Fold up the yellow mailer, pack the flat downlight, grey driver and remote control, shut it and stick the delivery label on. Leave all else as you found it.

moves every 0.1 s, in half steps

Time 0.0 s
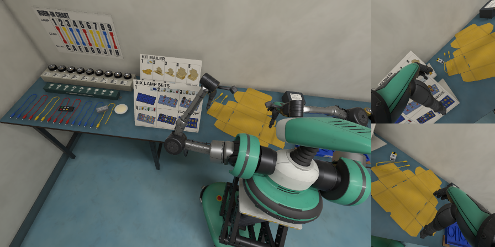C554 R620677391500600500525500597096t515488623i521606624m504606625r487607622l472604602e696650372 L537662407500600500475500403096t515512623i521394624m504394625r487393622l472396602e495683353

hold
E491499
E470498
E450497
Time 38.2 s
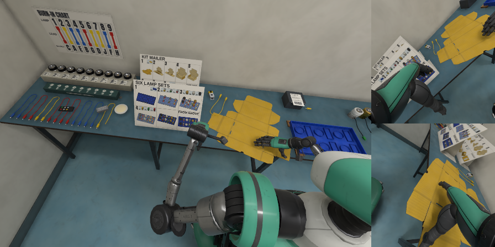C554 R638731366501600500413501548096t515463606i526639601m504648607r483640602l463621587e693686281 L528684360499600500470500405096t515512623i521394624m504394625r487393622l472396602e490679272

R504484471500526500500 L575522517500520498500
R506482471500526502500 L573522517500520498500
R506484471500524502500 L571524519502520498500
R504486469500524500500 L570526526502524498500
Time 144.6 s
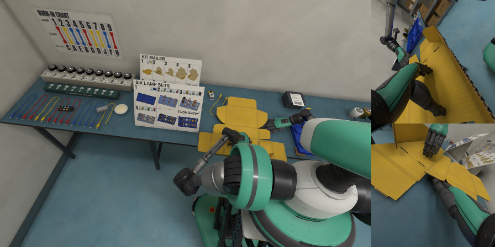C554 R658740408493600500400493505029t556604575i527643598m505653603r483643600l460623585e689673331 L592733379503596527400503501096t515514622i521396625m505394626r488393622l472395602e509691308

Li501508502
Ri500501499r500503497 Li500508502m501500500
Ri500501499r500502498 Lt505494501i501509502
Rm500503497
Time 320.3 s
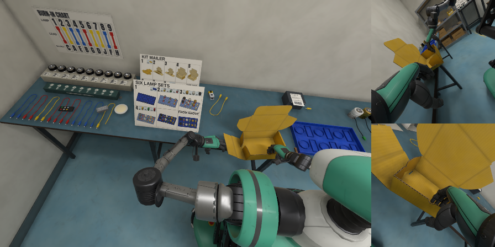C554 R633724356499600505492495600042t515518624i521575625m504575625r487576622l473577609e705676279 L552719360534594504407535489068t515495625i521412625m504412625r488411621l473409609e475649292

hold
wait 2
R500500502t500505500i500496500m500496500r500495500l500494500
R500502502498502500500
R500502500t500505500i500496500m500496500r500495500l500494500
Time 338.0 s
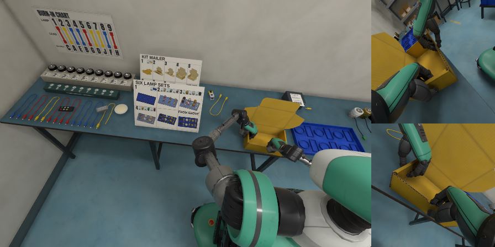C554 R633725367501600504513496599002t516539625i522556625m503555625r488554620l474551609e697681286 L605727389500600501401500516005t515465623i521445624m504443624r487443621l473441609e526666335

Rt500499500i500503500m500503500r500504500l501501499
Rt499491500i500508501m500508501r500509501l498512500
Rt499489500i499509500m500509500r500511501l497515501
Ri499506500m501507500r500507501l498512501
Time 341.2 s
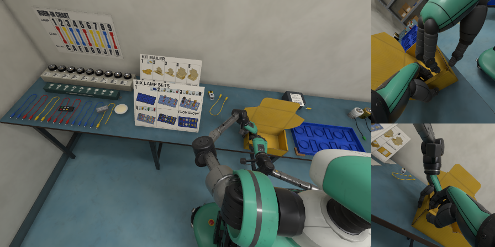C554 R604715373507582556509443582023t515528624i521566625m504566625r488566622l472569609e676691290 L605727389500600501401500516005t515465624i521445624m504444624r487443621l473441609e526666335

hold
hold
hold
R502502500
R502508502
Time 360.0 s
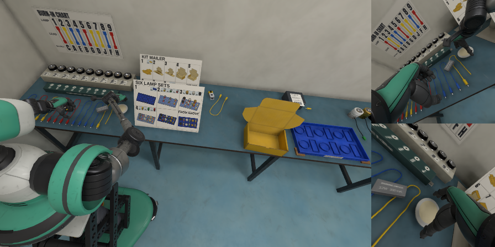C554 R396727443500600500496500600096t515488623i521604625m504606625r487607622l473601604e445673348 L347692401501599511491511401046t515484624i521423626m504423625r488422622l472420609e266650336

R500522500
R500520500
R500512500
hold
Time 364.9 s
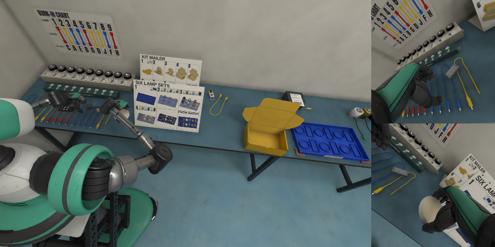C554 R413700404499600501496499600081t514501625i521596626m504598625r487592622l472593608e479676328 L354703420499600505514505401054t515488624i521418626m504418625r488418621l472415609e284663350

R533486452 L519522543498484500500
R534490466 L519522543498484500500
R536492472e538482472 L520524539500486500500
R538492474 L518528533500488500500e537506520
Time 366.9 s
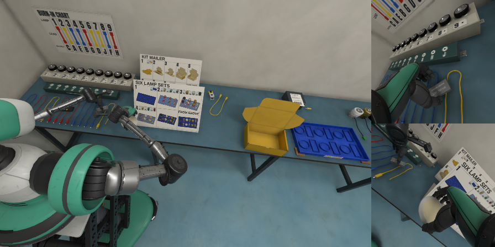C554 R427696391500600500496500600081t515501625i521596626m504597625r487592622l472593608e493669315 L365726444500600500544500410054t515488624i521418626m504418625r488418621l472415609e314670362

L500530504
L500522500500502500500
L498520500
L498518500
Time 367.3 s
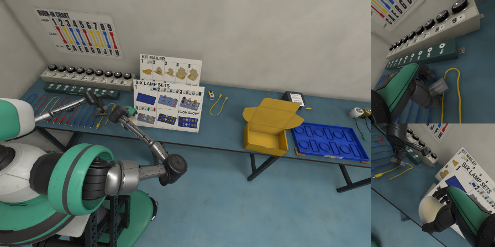C554 R427696391500600500496500600081t515501625i521596626m504597625r487592622l472593608e493669315 L365731444500600500543500410054t515488624i521418626m504418625r488418621l472415609e315672361

L500512500
hold
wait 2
Lt500493500i500505500m500506500r500506500l500505500
Lt500488500i500511500m500511500r500511500l500511500
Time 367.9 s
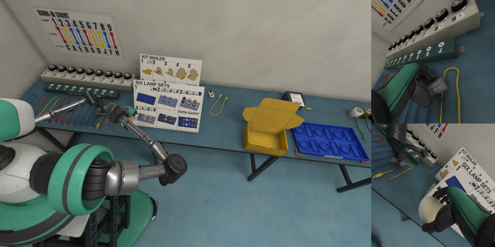C554 R427696391500600500496500600081t515501625i521596626m504597625r487592622l472593608e493669315 L365732444500600500543500410052t515486624i521419626m504420625r488419622l472417609e316672361

Lt500488500i500512500m500512500r500512500l500511500
Lt500489500i500513500m500512500r500512500l500511500
Lt500494500i500504500m500505500r500507500l500510500
Lt501494498i500504498m500500499r500501500l500505500
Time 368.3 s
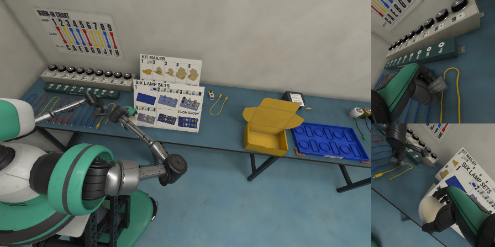C554 R427696391500600500496500600081t515501625i521596626m504597625r487592622l472593608e493669315 L365732444500600500543500410032t515479625i521431626m504431626r488432622l472432609e316672361

Lt501485496i500506498m500500499r500502499
Lt501479494i500510497m500503498
Lt501481495
Lt501480495i500513497m500506498l500501500
hold
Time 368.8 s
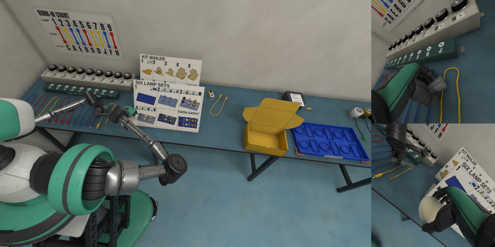C554 R427696391500600500496500600081t515501625i521596626m504597625r487592622l472593608e493669315 L365732444500600500543500410031t516476624i521430626m504431625r488432622l472434609e316672361

hold
Lt500480495l500501500
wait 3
L500494500
L500488500
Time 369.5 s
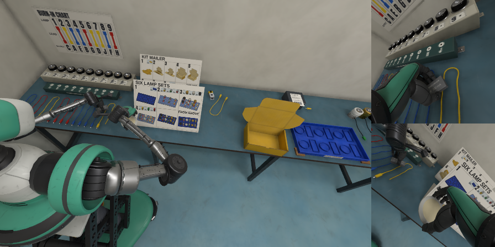C554 R427696391500600500496500600081t515501625i521596626m504597625r487592622l472593608e493669315 L365732444500600500543500410031t515477624i521431626m504431625r488432622l472435609e316672361

L500484500
L500482498
L500470498e492488508
Rt502519500i498490501r501499500 L500460500
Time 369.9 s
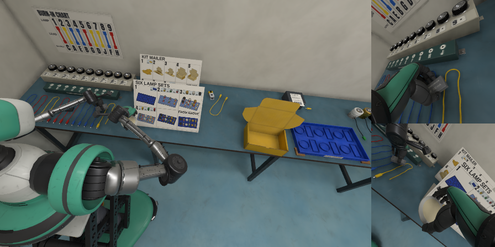C554 R427696391500600500496500600081t515501625i521596626m504597625r487592622l472593608e493669315 L366727444500600500543500410031t515477624i521431626m504431625r488432622l472435609e314671361

L500454502
L502458500
L502474500
L500492500
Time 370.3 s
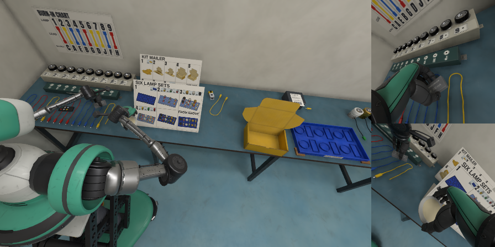C554 R427696391500600500496500600081t516501625i520597626m504597625r488592621l472593608e493669315 L366719444500600500543500410031t515477624i521431626m504431625r488432622l472435609e313668363

Rt499519500
L500498500
hold
hold
L495480478500506500500
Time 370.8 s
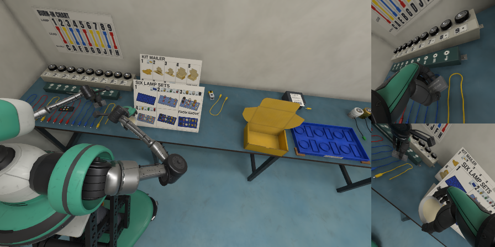C554 R427696391500600500496500600081t516501625i520597626m504597625r488592621l472593608e493669315 L366719444500600500543500410031t515476624i521431626m504431625r488432622l472435609e313668363

L493460455500512500500
L489450445500516502500
L489450445500516502500
L489454445500516500500t499480495m501505499e449488487
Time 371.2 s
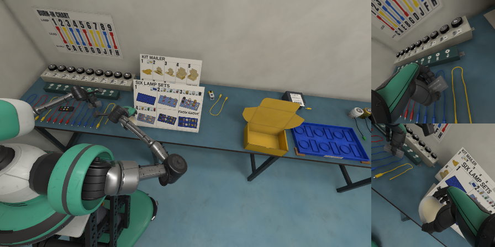C554 R427696391500600500496500600081t516501625i520597626m504597625r488592621l472593608e493669315 L364709433500600501532501405031t515476624i521431626m504431625r488432622l472435609e303668359

Rt498519500i500489501 L491458443498518500500
L490468437498520500500
L486476433498524500500
L484480431498526500500
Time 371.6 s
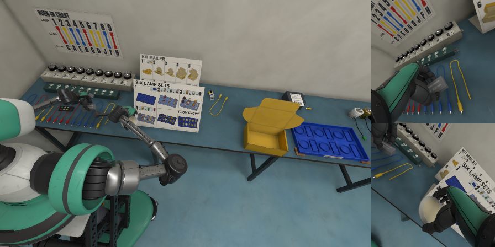C554 R427696391500600500496500600081t514501625i521596626m504597625r488592621l472593608e493669315 L362703422500600501519501402031t514477624i521431625m504431625r488431622l472435609e292666355

L486480431498526500500
L488478433498524500500
L490480433498524500500e452476471
L490478433498526500500
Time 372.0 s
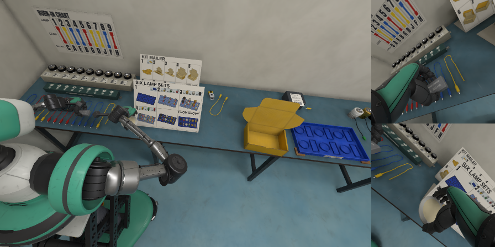C554 R427696391500600500496500600081t514501625i521596626m504597625r488592621l472593608e493669315 L359699407500600501502501400031t514477624i521431625m504431625r488431622l472435609e281663348

Rt501519500r499499500 L488480435498524500500
L490488457498514500500
L497494484500506500500
hold
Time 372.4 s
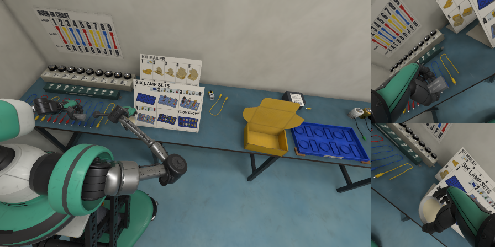C554 R427696391500600500496500600081t514501625i521596626m504597625r487591621l472593608e493669315 L357696398500600501490501401031t514477624i521431625m504431625r488431622l472435609e275659343

Lt501480494i499511497
hold
hold
B500499500
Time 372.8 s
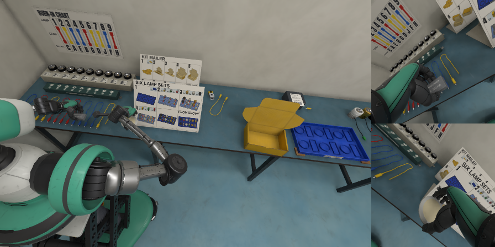C554 R427696391500600500496500600081t514501625i521596626m504597625r487591621l472593608e493669315 L357696399500600500490500401031t514476624i521431625m504431625r487431622l472435609e275659344

B500497500
B500493500
L502500500 B500488500
B500484500
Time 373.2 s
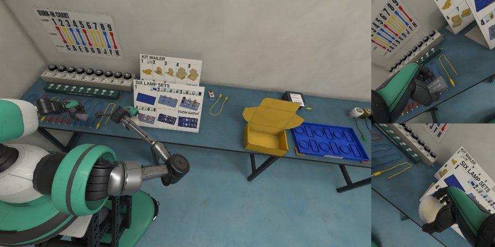C554 R430696391500600500496500600081t514501625i521596626m504597625r487591621l472593608e496669315 L361696398500600500490500401031t514476624i521431625m504431625r487431622l472435609e278659343

B500480500
B500477500
B500473501
B500469501
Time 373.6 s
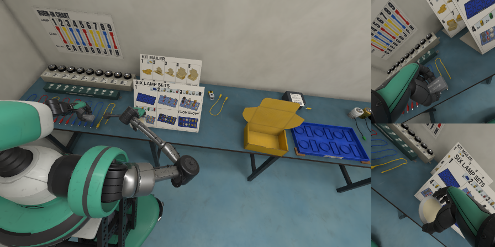C554 R439696390500600500496500600081t514501625i521596626m504597625r487591621l472593608e505669314 L369696397500600500490500401031t514476624i521431625m504431625r487431622l472435609e287659342

Rt502519501 Lt502480495r501504499 B500465500
B500462500
B499459500
B499456500
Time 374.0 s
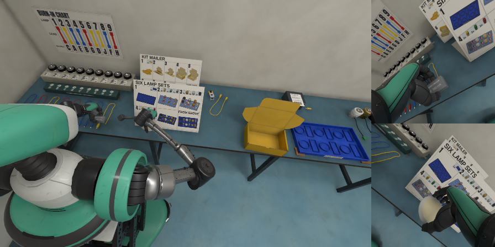C554 R457696388500600500496500600081t516501625i521596626m504597625r487591621l472593608e521669312 L388696395500600500490500401031t515477624i521431625m504431625r488432622l472435609e303659340

B500453500
B500450501
B500447501
B500445501
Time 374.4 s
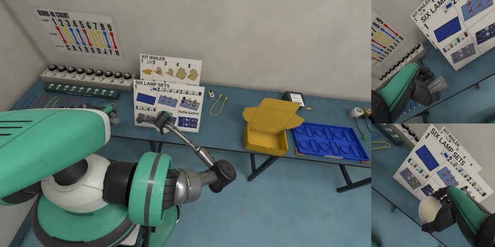C554 R479696385500600500496500600081t516501625i521596626m504597625r487591621l472593608e542669309 L409696392500600500490500400031t515477624i521431625m504431625r488432622l472435609e323659337

B500443500
B500441500
Rt499519500i499490502m501492500r501500500 B500439501
B500437501
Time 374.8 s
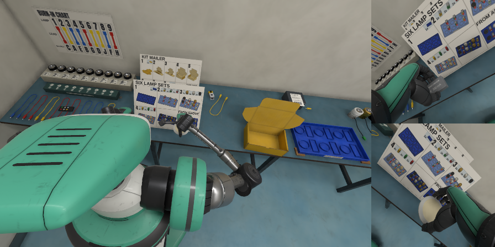C554 R503696382500600500496500600081t515501625i521596626m504597625r487591621l472593608e567669307 L434696389500600500490500400031t515477624i521431625m504431625r488432622l472435609e348659334

B499436500
B499436500
B500435501
B500434501
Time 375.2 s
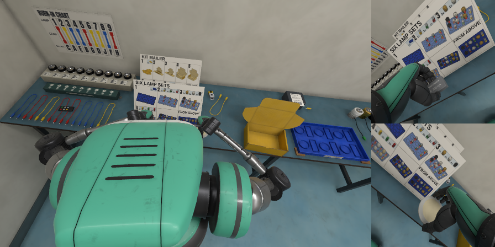C554 R527696379500600500496500600081t515501625i521596626m504597625r488592621l472593608e594669304 L458696386500600501490501400031t515477624i521431625m504431625r488432622l472435609e375659331

B500434501
B500435500
B500435500
Rt501519500r499499500 B499435501
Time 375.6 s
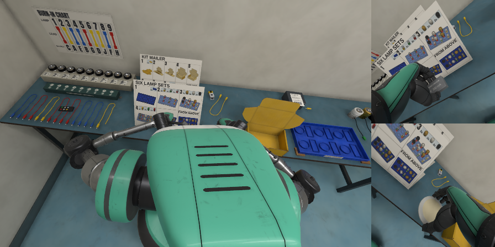C554 R558696376500600500495500600081t515501625i521596626m504597625r488592621l472593608e621669301 L488696383500600500491500400031t515477624i521431625m504431625r488432622l472435609e403659328

B499436501
B500437500
B500438500
B500440501
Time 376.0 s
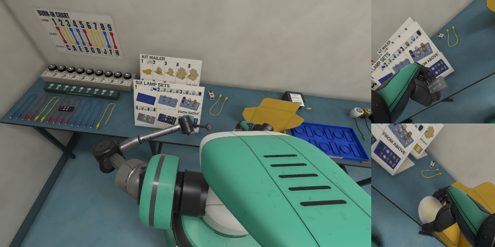C554 R585696373500600500495500600081t515501625i521596626m504597625r487591621l472593608e648669298 L515696380500600500491500400031t515477624i521431625m504431625r488432622l472435609e429659324

B500442501
B500443501
B499446500
B499449500
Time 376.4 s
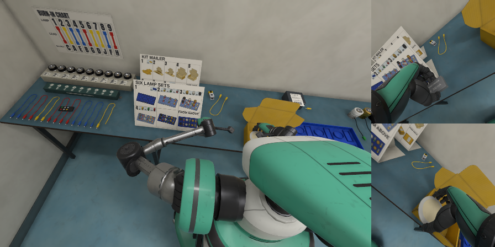C554 R605696371500600500495500600081t515501625i521596626m504597625r487591621l472593608e672669295 L535696378500600500491500400031t515477624i521431625m504431625r488432622l472435609e453659321

B500451500
B500453501
B500457501
B500460500
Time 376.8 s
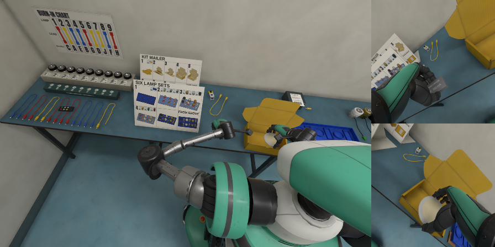C554 R627696369499600500495500600081t515501625i521596626m504597625r487591621l472593608e692669293 L557696375500600500491500400031t515477624i521431625m504431625r488432622l472435609e473659319

B500463500
B500467500
B500471500
B500474500
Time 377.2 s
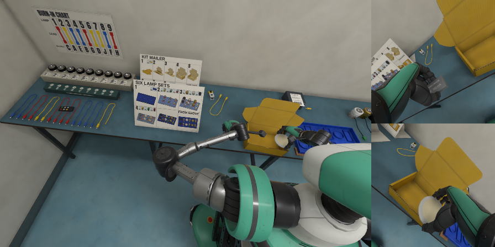C554 R641696367499600500495500600081t515501625i521596626m504597625r487591621l472593608e706669292 L571696374500600500491500400031t515477624i521431625m504431625r488432622l472435609e487659318

B500478501
Rt499519500i500490501m500492500 Lt500480495 B500482501
B500486500
B500490500
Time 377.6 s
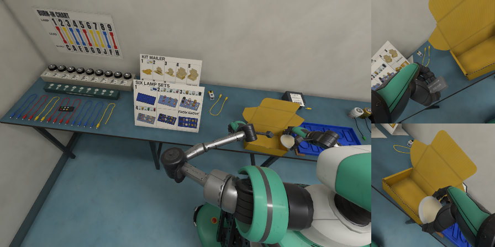C554 R648696366499600500495500600081t515501625i521596626m504597625r487591621l472593608e714669291 L578696373500600500491500400031t515477624i521431625m504431625r488432622l472435609e495659317

B500494500
hold
hold
hold
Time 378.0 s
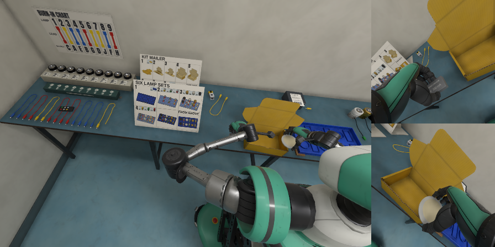C554 R648696366500600500495500600081t514501625i521596626m504597625r487591621l472593608e715669291 L579696373500600500491500400031t515477624i521431625m504431625r488432622l472435609e497659317

E491500
E474500
E459500
E460500
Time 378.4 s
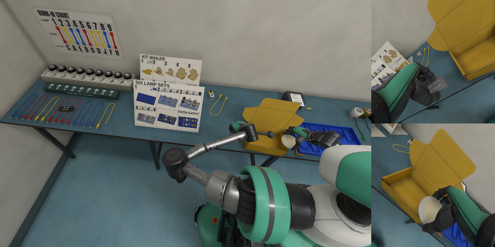C554 R648696366500600500495500600081t514501625i521596626m504597625r487591621l472593608e715669291 L579696373500600500491500400031t515477624i521431625m504431625r488432622l472435609e497659317

hold
Rt501519500r501500500
hold
hold
hold
